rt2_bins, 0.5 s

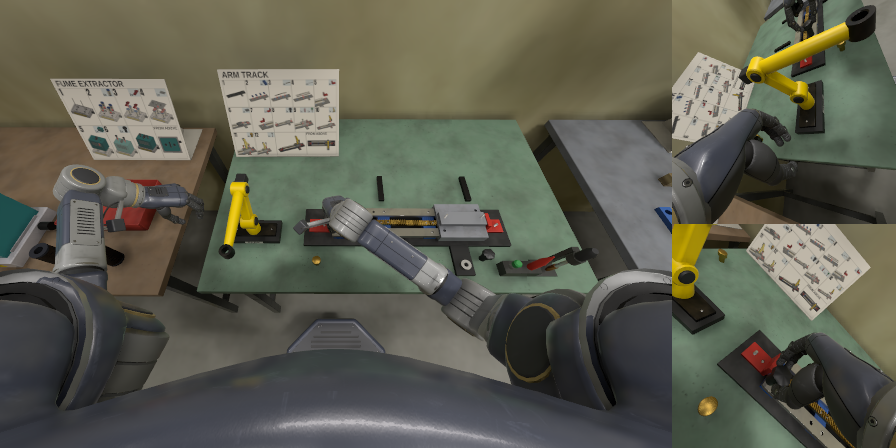R 432 14 115, -2 1 -100, 97 22 -1, 28, tips 15 25 124, 24 68 125, 7 69 125, -10 42 56, -22 42 51. L 443 429 133, -1 1 -100, -50 86 1, 32, tips 15 -23 125, 24 -70 125, 6 -70 126, -10 -40 66, -21 -39 59. Base. Head 0 62. Camera 98 1 745, 47 0 -88, 0 -100 0

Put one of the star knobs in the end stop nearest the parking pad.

0 160 169 113 129 128 85 220 129 128 128 128 128 128 128 128 128 128 129 127 128 128 128 128 128 128 128 128 128 169 128 128 128 128 128 128 128 128 128 128 128 128 128 128 128 128 128 128 128 128
